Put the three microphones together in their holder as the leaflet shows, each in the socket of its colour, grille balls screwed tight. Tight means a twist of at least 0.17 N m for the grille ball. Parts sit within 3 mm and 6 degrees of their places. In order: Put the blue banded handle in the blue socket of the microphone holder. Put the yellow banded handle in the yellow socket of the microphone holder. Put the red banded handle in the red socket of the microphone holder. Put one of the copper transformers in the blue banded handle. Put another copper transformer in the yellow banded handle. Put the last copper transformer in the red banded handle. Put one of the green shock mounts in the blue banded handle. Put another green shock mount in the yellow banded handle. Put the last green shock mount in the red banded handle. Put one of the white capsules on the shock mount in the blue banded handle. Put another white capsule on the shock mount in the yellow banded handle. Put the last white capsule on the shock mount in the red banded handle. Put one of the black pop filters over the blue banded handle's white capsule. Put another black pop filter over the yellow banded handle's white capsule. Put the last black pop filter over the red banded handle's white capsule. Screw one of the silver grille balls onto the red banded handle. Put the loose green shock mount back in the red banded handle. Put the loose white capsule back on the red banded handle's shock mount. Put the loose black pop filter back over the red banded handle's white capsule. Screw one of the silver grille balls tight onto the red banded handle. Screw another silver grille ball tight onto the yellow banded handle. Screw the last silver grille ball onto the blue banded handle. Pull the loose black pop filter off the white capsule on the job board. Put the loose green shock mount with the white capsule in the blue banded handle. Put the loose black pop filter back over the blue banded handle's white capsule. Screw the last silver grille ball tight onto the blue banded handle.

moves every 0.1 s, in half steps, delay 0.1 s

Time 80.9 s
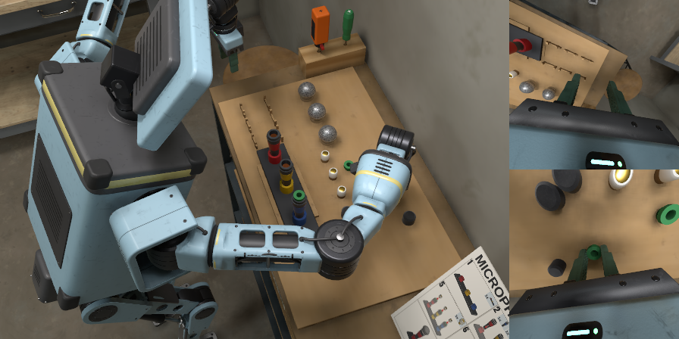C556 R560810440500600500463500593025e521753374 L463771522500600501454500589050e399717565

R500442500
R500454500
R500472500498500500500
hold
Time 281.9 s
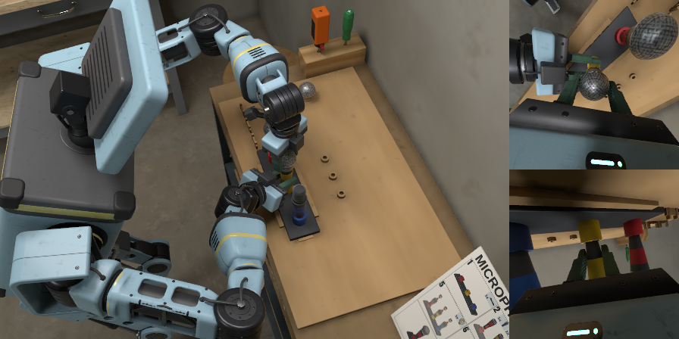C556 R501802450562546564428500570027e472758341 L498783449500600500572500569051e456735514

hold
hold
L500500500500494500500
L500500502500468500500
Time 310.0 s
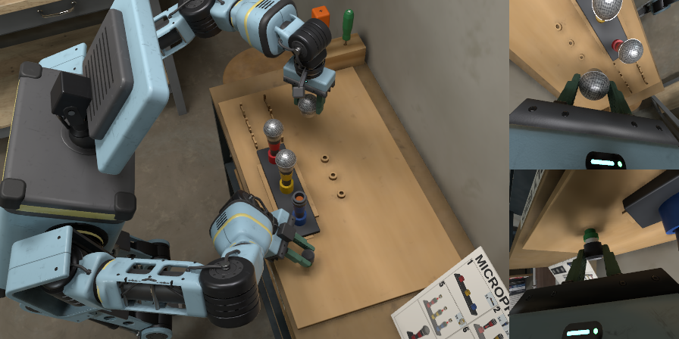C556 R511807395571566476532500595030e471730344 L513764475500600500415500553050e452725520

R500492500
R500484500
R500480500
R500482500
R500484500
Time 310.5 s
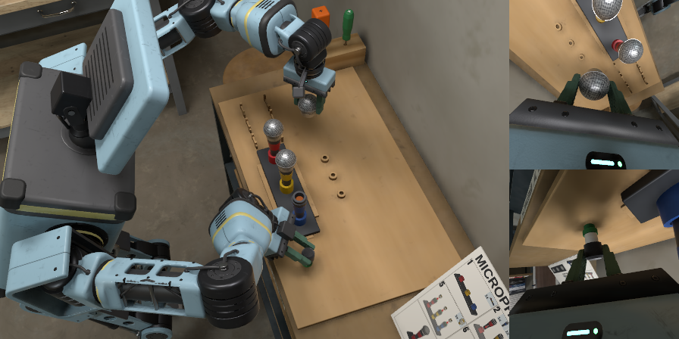C556 R510804395571566476532500595030e470727343 L513764475500600500415500553050e452725520

R500488500
hold
R500498500
Re500496502
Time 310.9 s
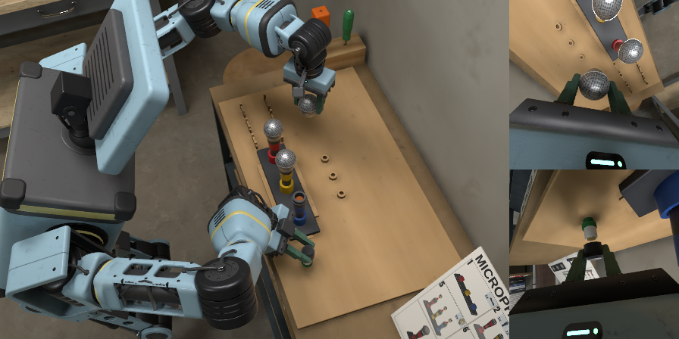C556 R510802395571566476532500595030e470727342 L513764475500600500415500553050e452725520

hold
hold
R501500482
R500498461
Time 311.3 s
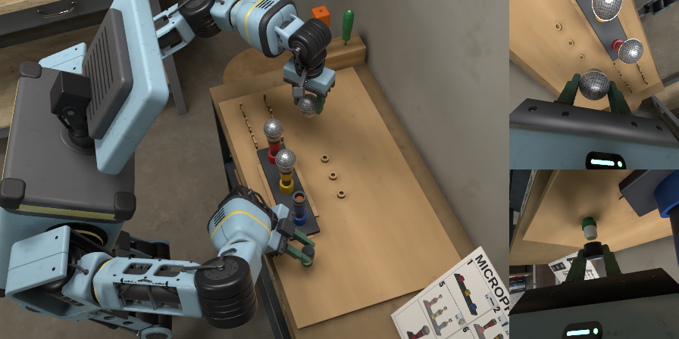C556 R510802395571566476532500595030e470726341 L513764475500600500415500553050e452725520

R497498446e484512440
R497500439e480520431
R499516448
R499534463e493536463
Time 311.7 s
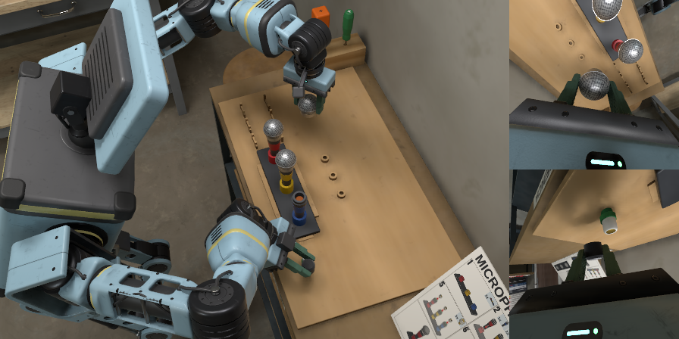C556 R510802383571566476532500595030e466729328 L513764475500600500415500553050e452725520

R501544482e501548480 Le500500500
R500548494
R500542500
R500530502
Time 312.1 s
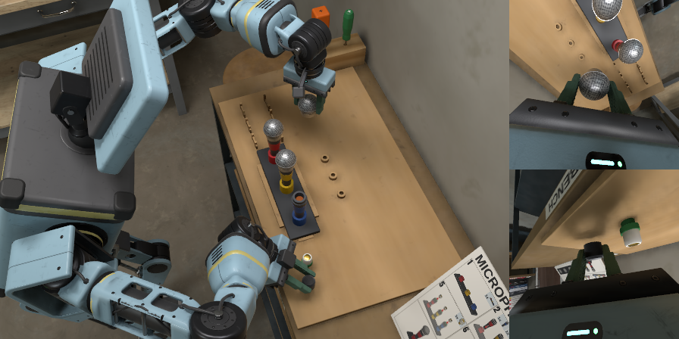C556 R510811379571566476532501595030e467738326 L513764475500600500415500553050e452725520

R500516502
R500506500500500500515
hold
hold
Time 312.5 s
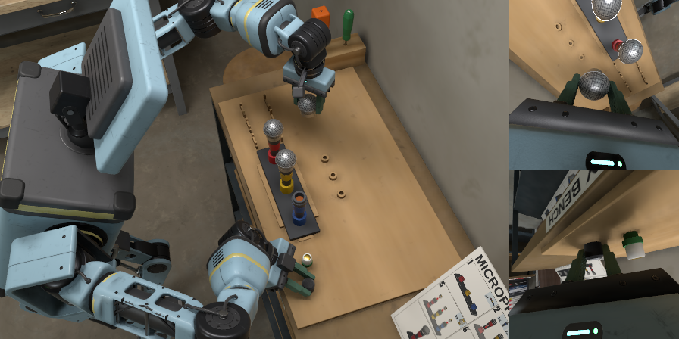C556 R510814379571566476532501595044e467740327 L513764475500600500415500553050e452725520

hold
R500494500
R498478501503498505500
R498458501503496511500
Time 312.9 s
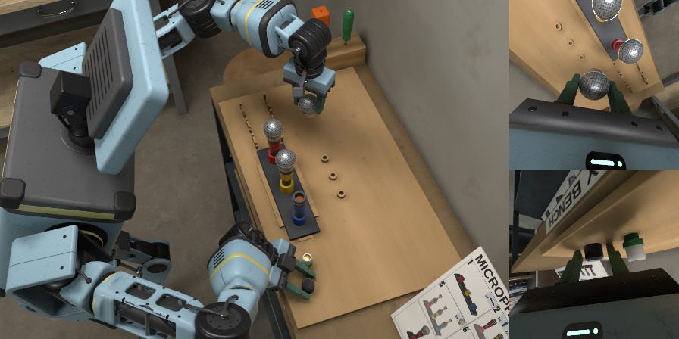C556 R510814379571566476532501595045e466738326 L513764475500600500415500553050e452725520

R500446502502496517500e483456479
R499444504501494521500e482454483 Le500498498
R499460512502492523500e485466486
R500480516505492528500e491482494
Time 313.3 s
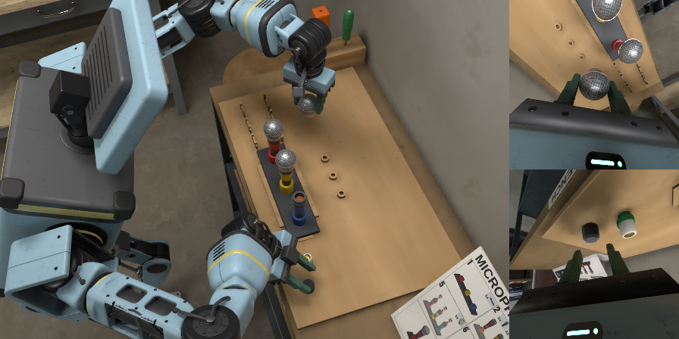C556 R509802380562576481527502596045e463730322 L513765475500600500415500553050e452725520

R503490521505490530500e496484499
R500500523504490532500e502494507
R500504525504490532500e506498510
R500506525506490534500e507500512
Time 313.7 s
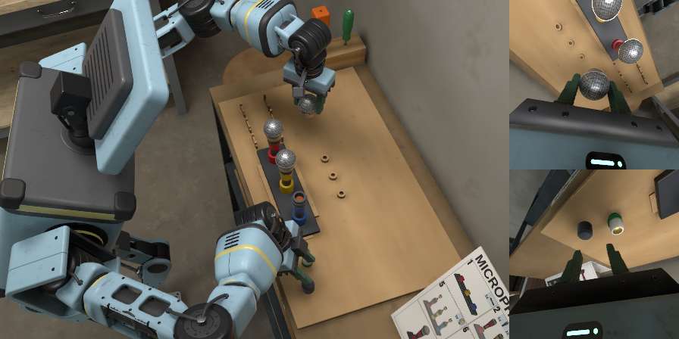C556 R510801385544589488519504598045e463728323 L513764475500600500415500553050e452724520

R500506525506488534500
R500506525506488533500
R500502525506490533500
R500504523504490532500
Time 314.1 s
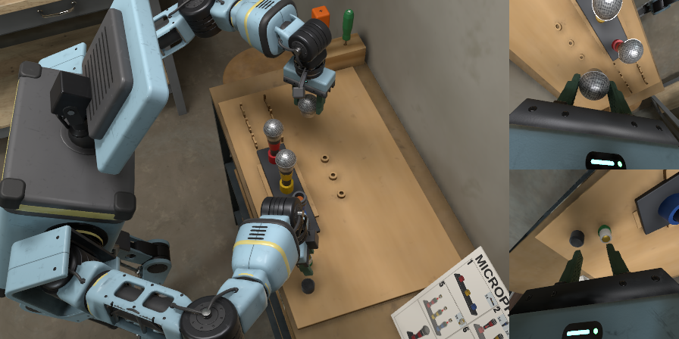C556 R510802391521598496509503600045e466730327 L513764475500600500415500553050e452725520

R501504521503490528500
R499506518504492524500
R500506510502496515500
R499506504500498506500
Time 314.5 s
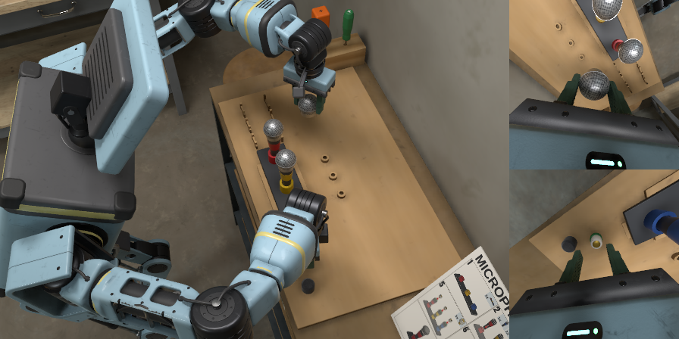C556 R510803395501600500502500600045e469734332 L513764475500600500415500553050e452725520

R500504502
R500504500
R500502500500500500500
hold
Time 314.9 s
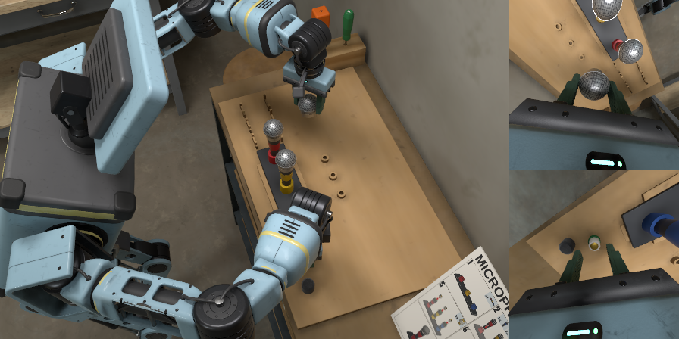C556 R510804395500600500502500600045e469734333 L513764475500600500415500553050e452725520

hold
R496514501
R494528500e502508500
R494532499e502510500
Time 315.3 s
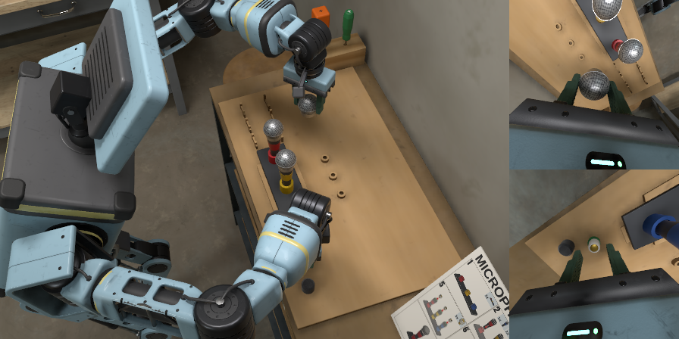C556 R509807396500600500502500600045e469735333 L513764475500600500415500553050e452725520

R498528500e503512503
R500528500e503508505
R500528500e503514503
Re502510500
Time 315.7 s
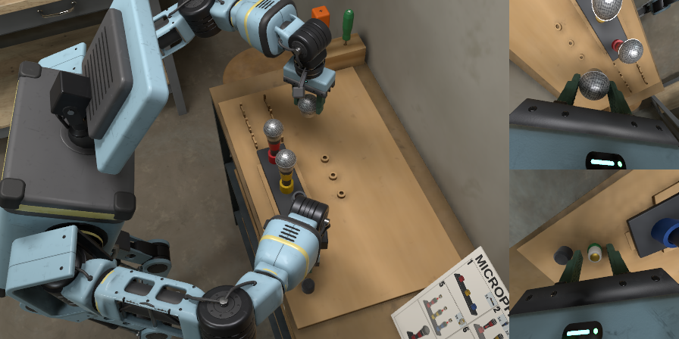C556 R509813396500600500502500600045e470737333 L513764475500600500415500553050e452724520

R498506500
hold
R500500500500500500476
R500500500
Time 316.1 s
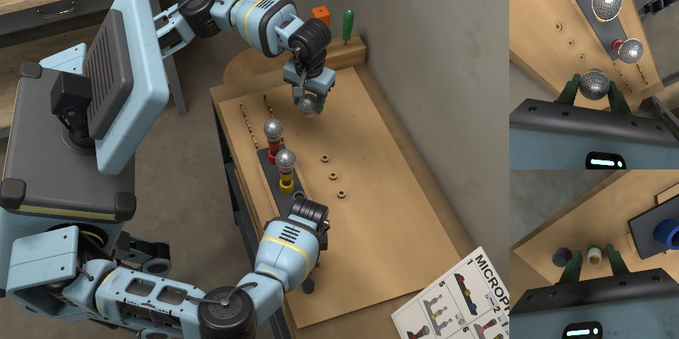C556 R509813396500600500502500600039e470738333 L513764475500600500415500553050e452725520

hold
hold
R500498500
R500478500
R500456500
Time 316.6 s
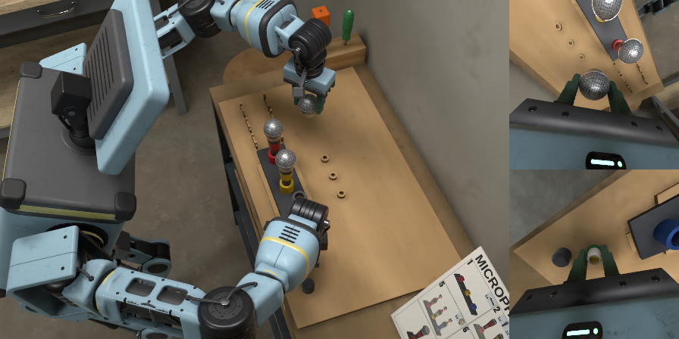C556 R509813396500600499502501600026e469737333 L513764475500600500415500553050e452725520

R500440500
R502438500e494468499
R502456500e494474500
R500478500e498486501
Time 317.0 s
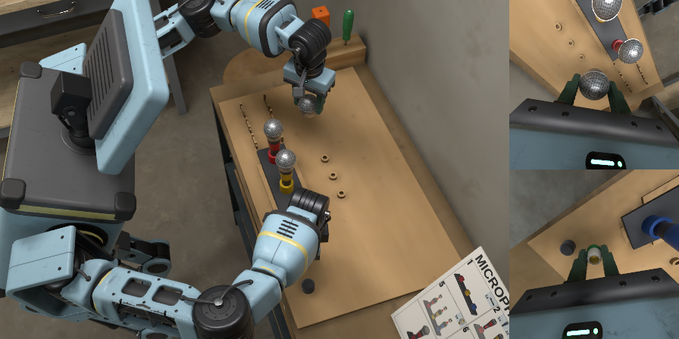C556 R509800396500600500502500600026e468731332 L513764475500600500415500553050e451724520

R498494500
R500494500
R500498500
hold
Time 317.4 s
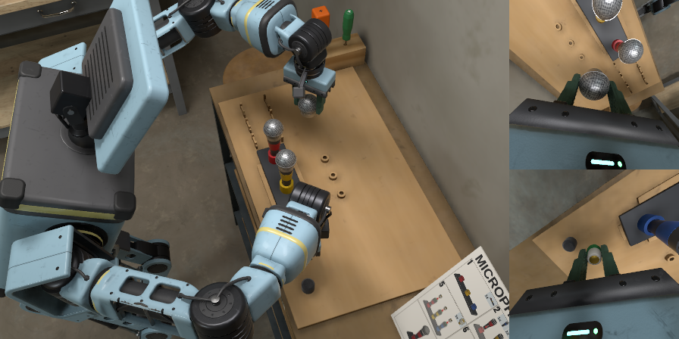C556 R509799396500600500502500600026e468731332 L513764475500600500415500553050e452724520

hold
R501488513500498500500
R501472529500496500500
R502456548500494500500
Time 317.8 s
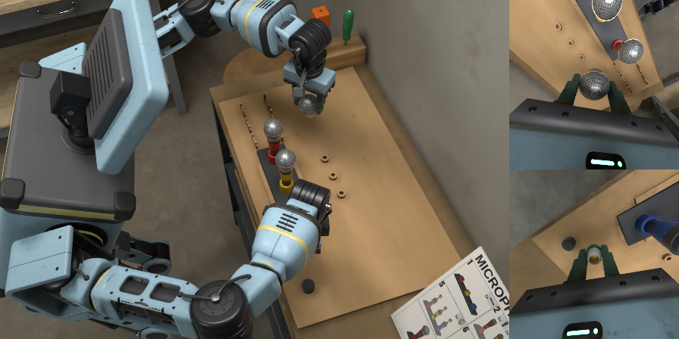C556 R509796398500600500500500600026e469730335 L513764475500600500415500553050e452724520

R501446560500492500500
R502440565500492500500
R502438565500492500500e505466563
R502438566500490500500
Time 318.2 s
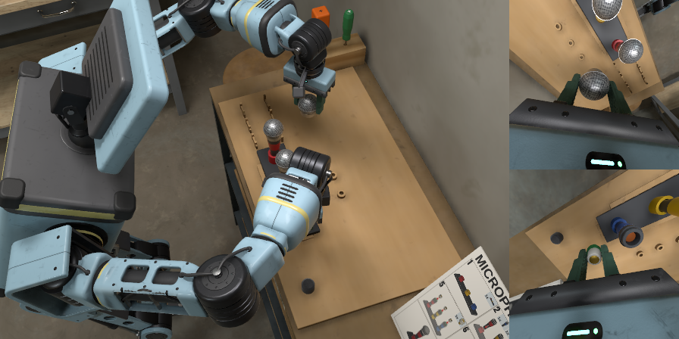C556 R509783412500600500494500600026e470724347 L513764475500600500415500553050e452725520

R502442565500490498500
R500464556500492500500
R501490544500494500500
R502506525500496500500
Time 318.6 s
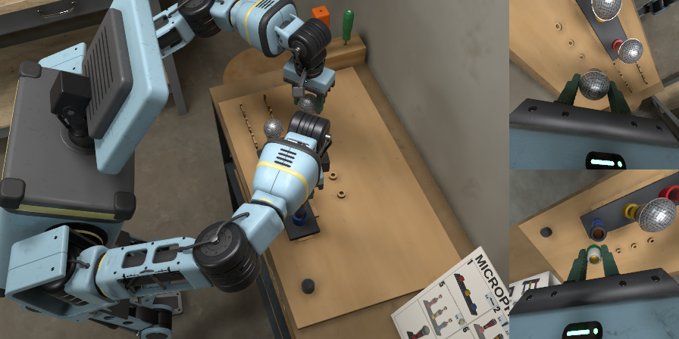C556 R509775424500600500487500599026e471721359 L513764475500600500415500553050e452725520

R500512508
R500510500
hold
hold
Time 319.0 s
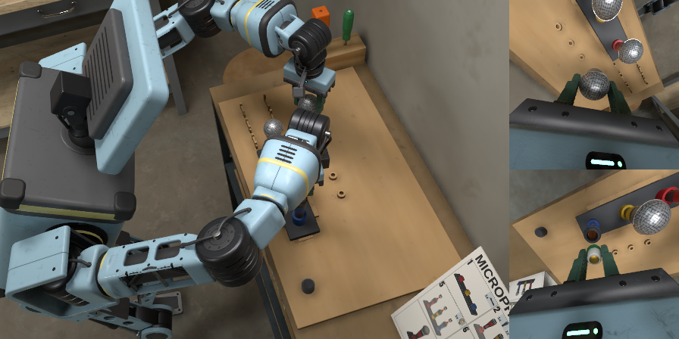C556 R510777425500600500487500599026e471722359 L513764475500600500415500553050e452725520

hold
R488506497
R476514496
R476518496
R483518496
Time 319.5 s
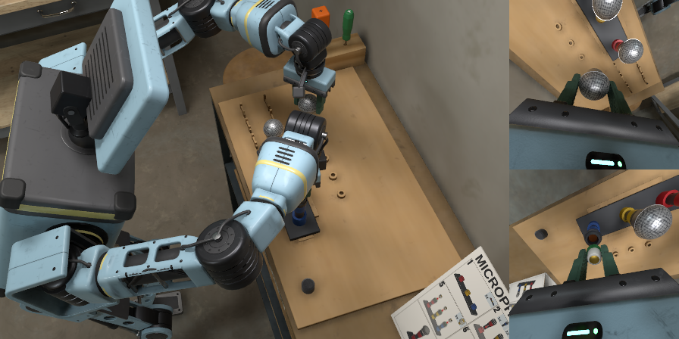C556 R507779425500600500487500599026e471723357 L513764475500600500415500553050e452725520

R490516498
R498514500
R500512500
R500512500e500498502
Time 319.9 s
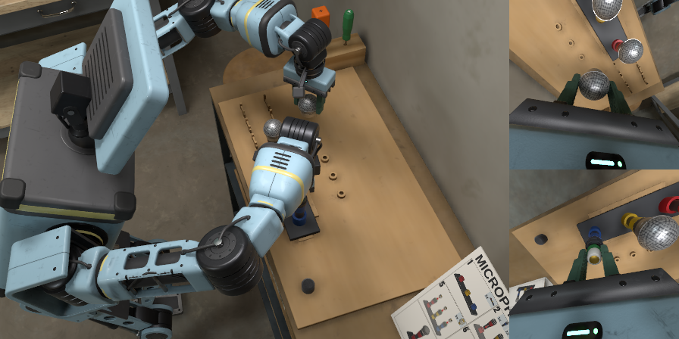C556 R505782425500600500487500599026e472724356 L513764475500600500415500553050e452725520

R500514500
R500512500
hold
hold
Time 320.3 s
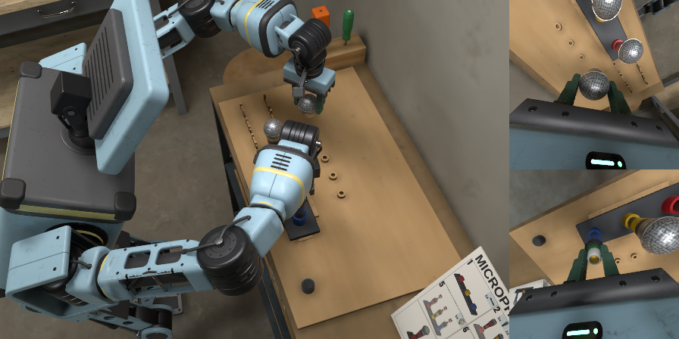C556 R505784425500600500487500599026e472724356 L513764475500600500415500553050e452725520

R500502500500500500523
hold
hold
hold
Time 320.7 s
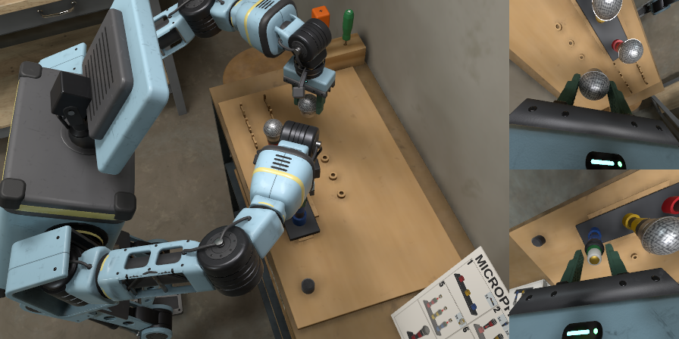C556 R505785425500600500487500599049e472724356 L513764475500600500415500553050e452725520

R500500500
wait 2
R500480500
R500458500
R500440500
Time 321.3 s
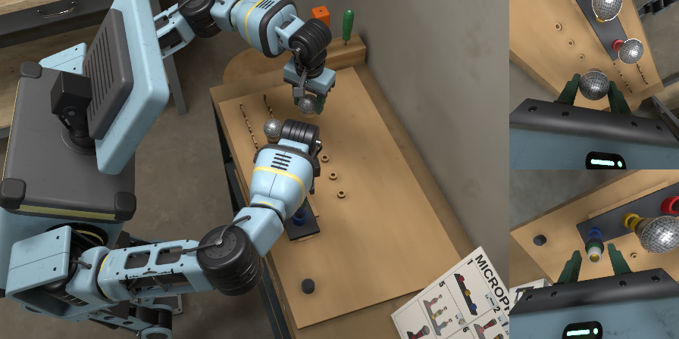C556 R505780424500600500487500599049e471723356 L513764475500600500415500553050e452725520

R500438494
R502464466
R506500435e490496440
R508528419e491510428
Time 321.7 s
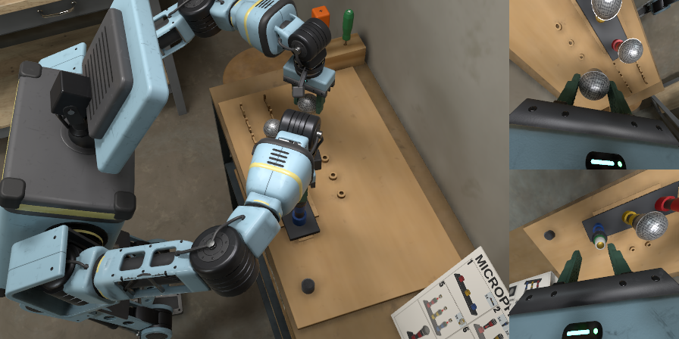C556 R505773417500600500487500599049e469720350 L513764475500600500415500553050e452725520

R507542415e491518428
R505550415e488524425
R504548417e484524426
R506548417e484526434
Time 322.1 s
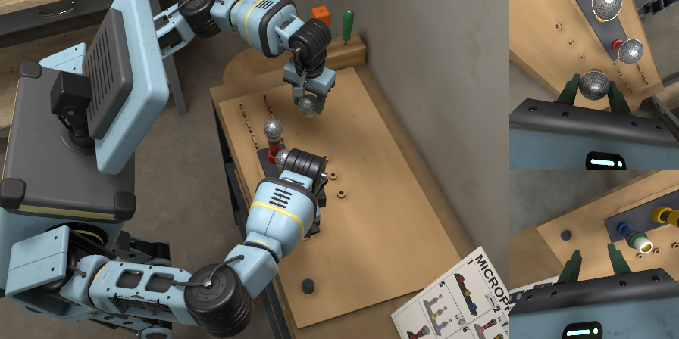C556 R507783399500600500487500599049e467724334 L513764475500600500415500553050e452724520

R506550419e481526437
R504556427
R503562439
R501564461500498500500
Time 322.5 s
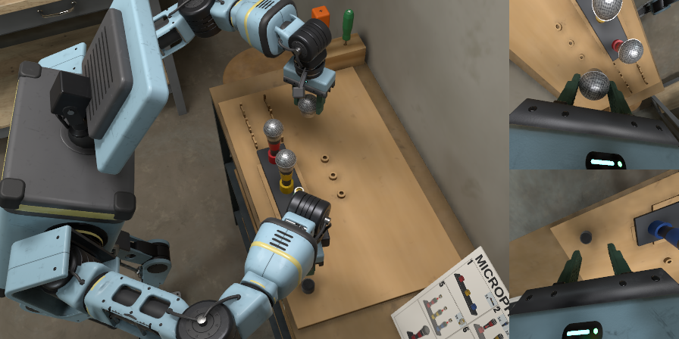C556 R508795383500600500487500599049e463731322 L513764475500600500415500553050e452725520

R502558482
R501540494
R500522498
hold
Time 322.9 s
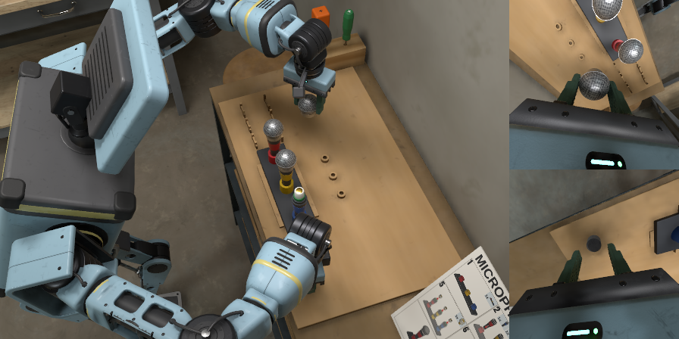C556 R508804380500600500486500599049e463736320 L513764475500600500415500553050e452724520

R498504500
hold
hold
hold
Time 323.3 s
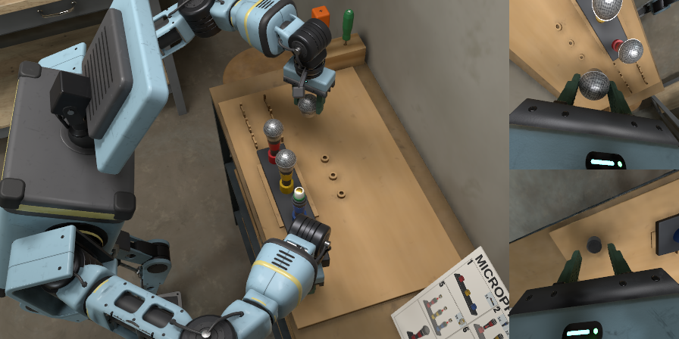C556 R508805380500600500486500599049e463736320 L513764475500600500415500553050e452724520

R502518500
R502536500e505510505
R502542500e503512503
R502532500e503512503
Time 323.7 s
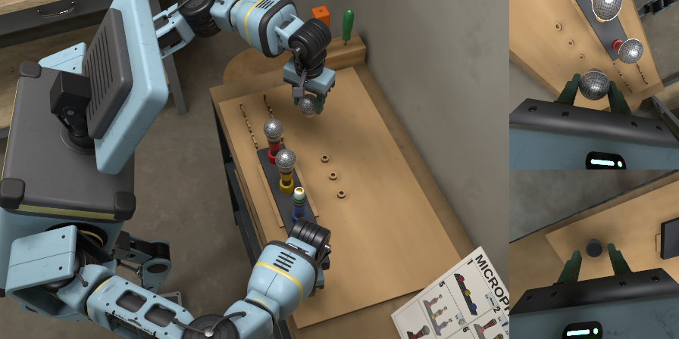C556 R508811380500600500486500599049e464738321 L513764475500600500415500553050e452725520

R498520500
hold
R500500498
R502500499500500500460
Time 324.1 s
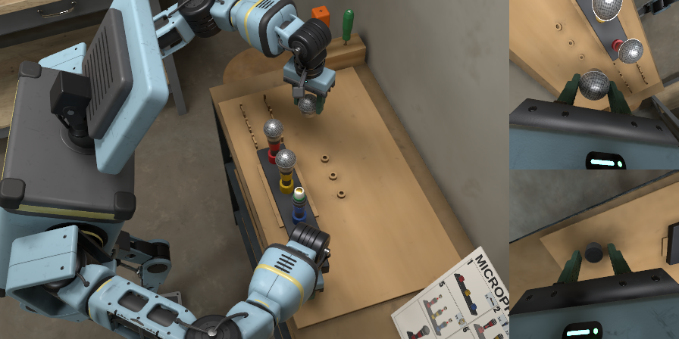C556 R508814380500600500486500599049e464739321 L513764475500600500415500553050e452724520

R502500500500500500460
R500500502500500500460
R500500500500500500470
R500496500
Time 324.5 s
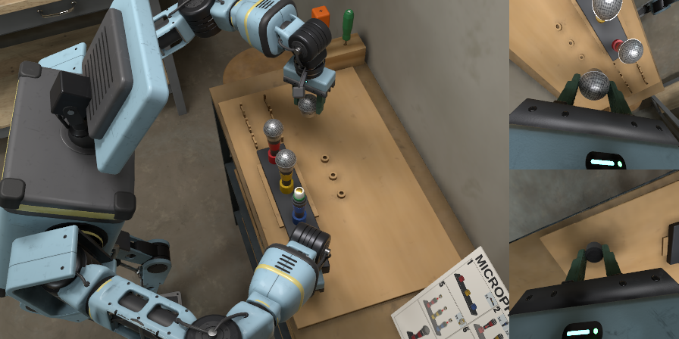C556 R508814380500600500486500599030e464739321 L513764475500600500415500553050e452724520

R500484500
R500468500
R500452500
R500444500
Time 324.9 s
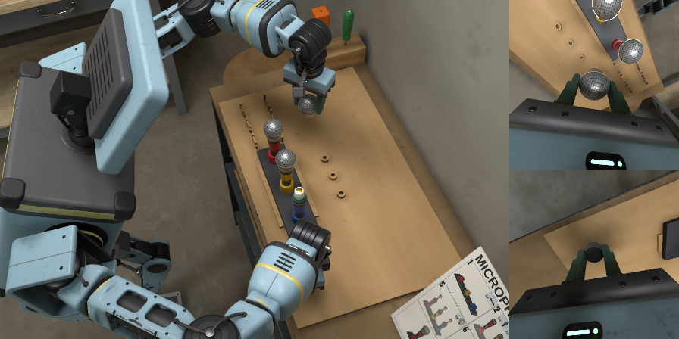C556 R508807380500600500486500599030e463737320 L513764475500600500415500553050e452724520

R500448500
R500462500e496478501 Le500500500
R500478500
R500494500
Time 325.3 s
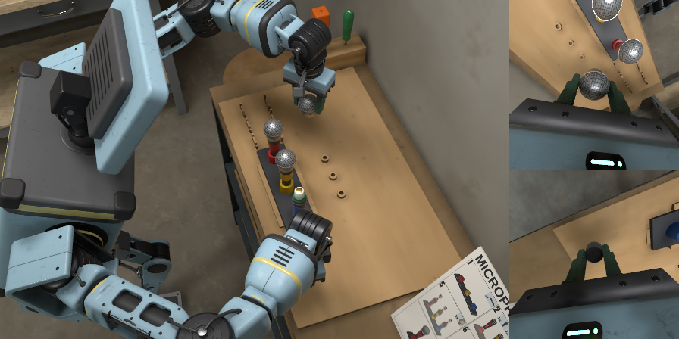C556 R508798380500600500486500599030e462732320 L513764475500600500415500553050e452725520

hold
hold
R500478506
R502456517
R501444544
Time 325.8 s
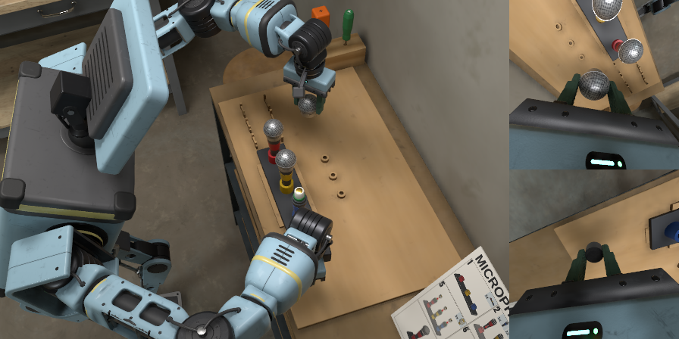C556 R508795381500600500486500599030e462731321 L513764475500600500415500553050e452724520

R502442566500498500500
R504442581e522468567
R503446587500498500500e520466575
R502448589500498500500e516468576
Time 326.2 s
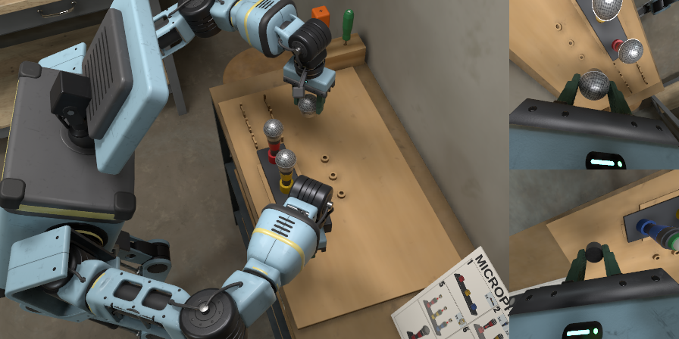C556 R509783396500600500485500599030e467724335 L513765475500600500415500553050e452725520

R503448587500496500500
R503448585
R501456585500498500500
R502474575500498498500
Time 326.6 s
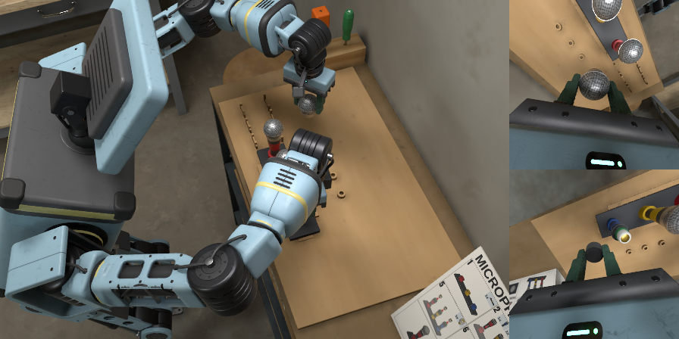C556 R509771415499600500483500599030e470719353 L513764475500600500415500553050e452725520

R502498558500498498500
R502510532
R502512509
R500508500
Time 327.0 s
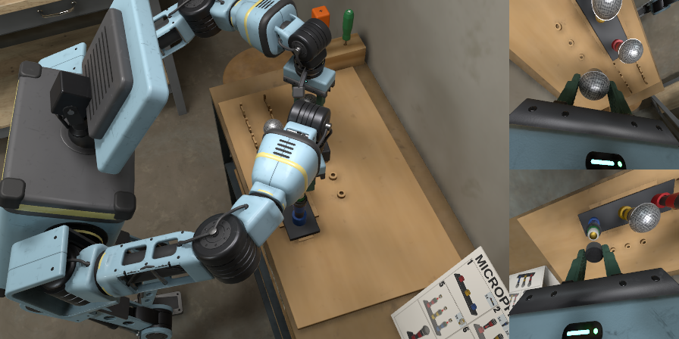C556 R510771426500600500482500598030e471720360 L513764475500600500415500553050e452725520

hold
R500502500
hold
hold
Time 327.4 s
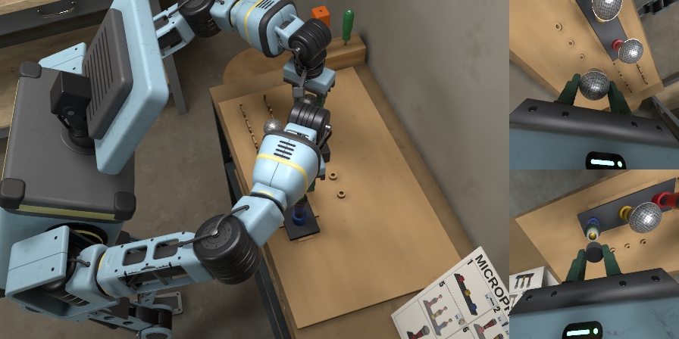C556 R510772425500600500482500598030e471721360 L513764475500600500415500553050e452725520

hold
R488504497e496492491
R476508496
R476510498
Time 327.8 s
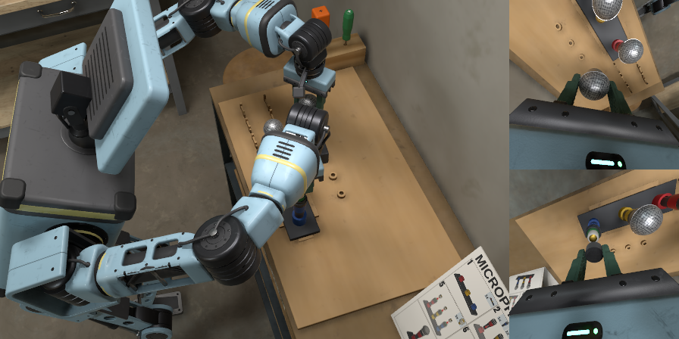C556 R507773425500600500482500598030e470720358 L513764475500600500415500553050e452725520

R482512498
R490512500
R496512499
R500512500
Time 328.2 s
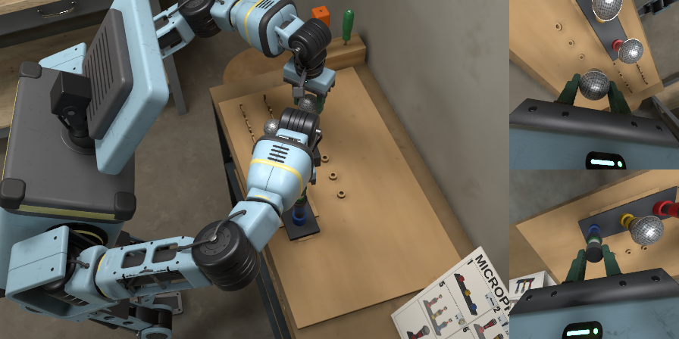C556 R505775425500600500482500598030e470720356 L513764475500600500415500553050e452725520

R500514500
R500516500
R500518498
R500518500
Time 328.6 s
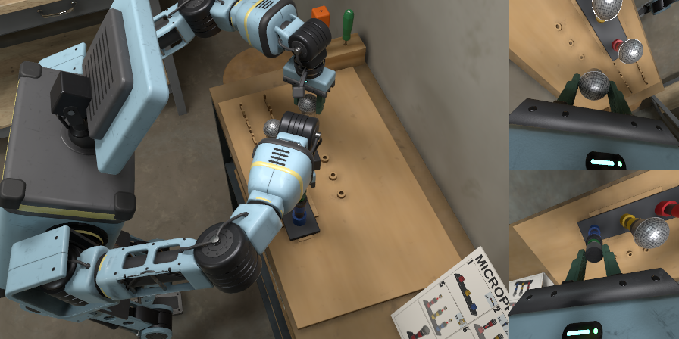C556 R505778425500600500482500598030e471722356 L513764475500600500415500553050e452725520

R500516500
hold
hold
R500502500500500500519
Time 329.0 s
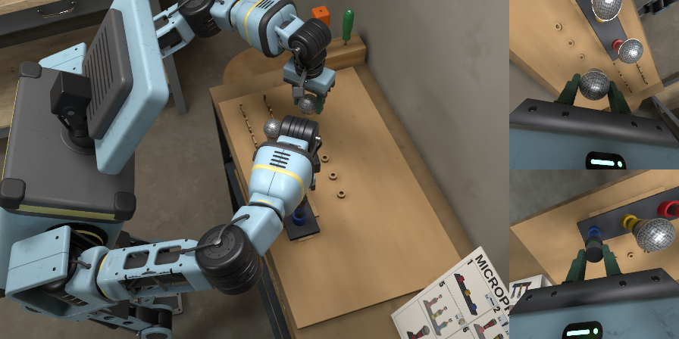C556 R505780425500600500482500598030e471723356 L513764475500600500415500553050e452725520

hold
hold
hold
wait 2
R500478500
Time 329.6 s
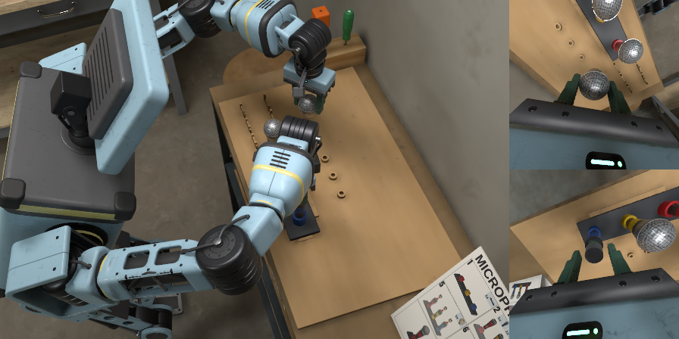C556 R505781425500600500482500598049e471723356 L513764475500600500415500553050e452725520

R497458497500498498500e489474493
R484462488507492487500
R471482476512486478500
R464496470515484473500
